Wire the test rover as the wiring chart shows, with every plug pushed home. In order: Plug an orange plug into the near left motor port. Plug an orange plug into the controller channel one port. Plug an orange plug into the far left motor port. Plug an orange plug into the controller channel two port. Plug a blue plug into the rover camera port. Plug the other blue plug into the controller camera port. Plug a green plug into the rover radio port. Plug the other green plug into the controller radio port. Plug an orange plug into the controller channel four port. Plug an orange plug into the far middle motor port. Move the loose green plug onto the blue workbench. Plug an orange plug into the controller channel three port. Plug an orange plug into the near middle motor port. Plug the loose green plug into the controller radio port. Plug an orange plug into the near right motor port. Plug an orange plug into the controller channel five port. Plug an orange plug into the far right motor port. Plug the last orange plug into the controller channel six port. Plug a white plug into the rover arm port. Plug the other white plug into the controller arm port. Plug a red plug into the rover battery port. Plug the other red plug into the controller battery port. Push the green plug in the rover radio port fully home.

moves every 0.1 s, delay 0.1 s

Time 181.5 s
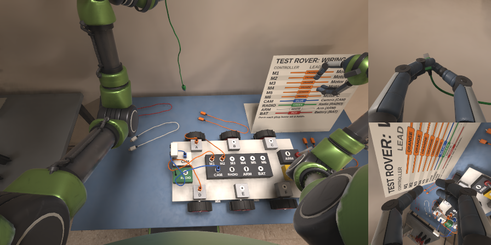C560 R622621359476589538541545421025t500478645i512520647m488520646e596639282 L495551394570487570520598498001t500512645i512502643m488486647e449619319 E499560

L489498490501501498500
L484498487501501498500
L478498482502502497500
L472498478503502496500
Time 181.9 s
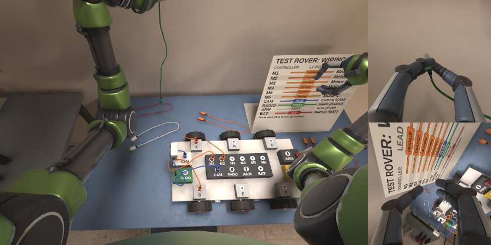C560 R622621359476589538541545421025t500478645i512520647m488520646e595639282 L492551392570486570522598498001t500512645i512502643m488486647e446621317 E499560

L466497473503503495500
L461496468503503494500
L456496464503504494500
L451496460504504493500t500489495i500501499m500514494
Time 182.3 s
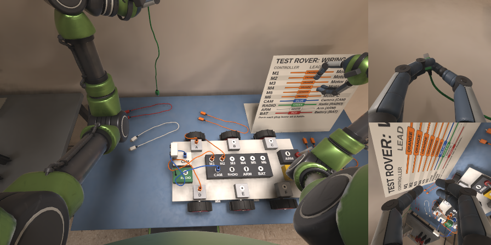C560 R622621359476589538541545421025t500478645i512520647m488520646e596639282 L481550383571480568527596500001t500512645i512502643m488486647e437625314 E499560

L445496455504503493500t500487494i500503498m500516493
L440495450504502493500t500484492i500505497m500519492
L435493445504500494500t500482492i500506497m500521491
L431492441504499495500t500481490i500508496m500523489
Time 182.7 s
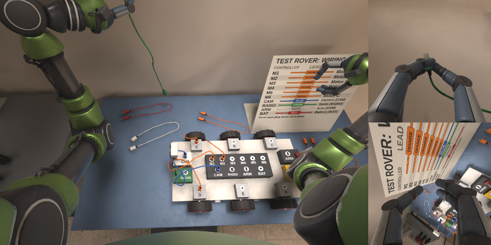C560 R622621359476589538541545421025t500478645i512520647m488520646e596639282 L466549371571473565534594503000t500511644i512503642m488486647e427629308 E499560

L427491438503496496500t500479489i500509495m500525488
L425491437503495496500
L425491436502492497500m500526487
L426491436502490498500
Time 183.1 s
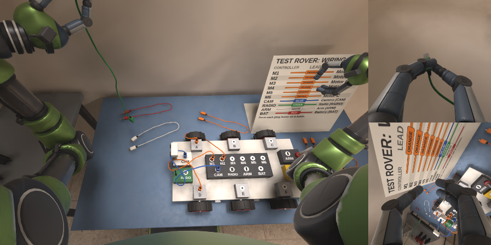C560 R622621359476589538541545421025t500478645i512520647m488520646e596639282 L444546353567467566538592507000t500510644i512505641m488485647e410632297 E499560

L426491436501487499500
L426490436501485499500
L426490438500482499500
L428491439500479499500
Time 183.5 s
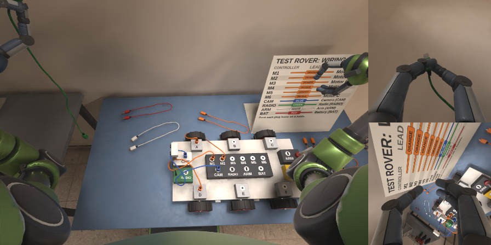C560 R622621360476589538541545421025t500478645i512520647m488520646e596639283 L420543333557465574539591513000t500510644i512505641m488485647e392632281 E499560

L428491440499475500500
L428492440499472500500
L427492441500468500500
L427493442500464500500
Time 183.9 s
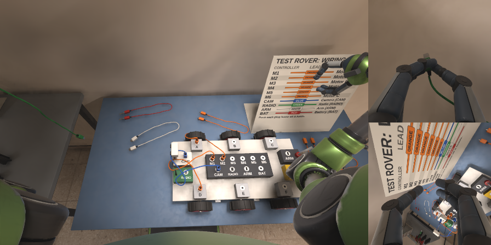C560 R622621360476589539541545421025t500478645i512520647m488520646e596639283 L393541313533466588533591523000t500510644i512505641m488485647e377629254 E499560

L426495442500461500500
L424496441500458501500
L421496443501456501500
L418496445501453501500
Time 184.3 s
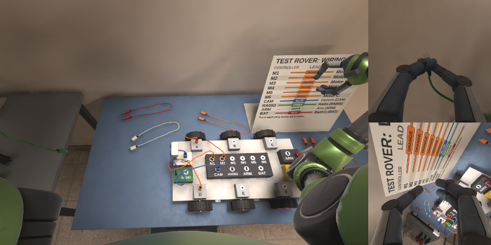C560 R622621360476589539541545421025t500478645i512520647m488520646e596639283 L372539297499466594523592533000t500510644i512505641m488485647e376628239 E499560

L416495447502452500500
L416494447502451500500
L417492443502451500500
L418490439501453500500
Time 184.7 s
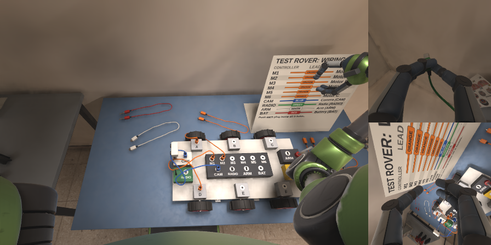C560 R622621360476589538541545421025t500478645i512520647m488520646e596639283 L340538278449465578500591541000t500510644i512505641m488485647e377627228 E499560

L419490436500456499500
L419490436499459497500
L419491437497462495500
L418491439496465493500
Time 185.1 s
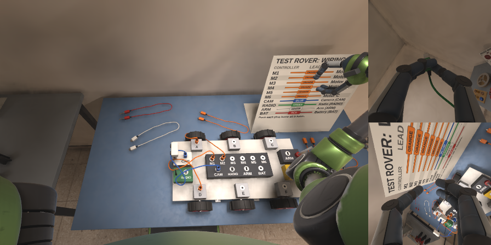C560 R622621360476589538541545421025t500478645i512520647m488520646e596639283 L317535260421465551484591537000t500510644i512505641m488485647e374624228 E499560

L421492439495469491500
L424493440495472490500
L428494442495476488500t500480490m500527486
L433494445495478488500
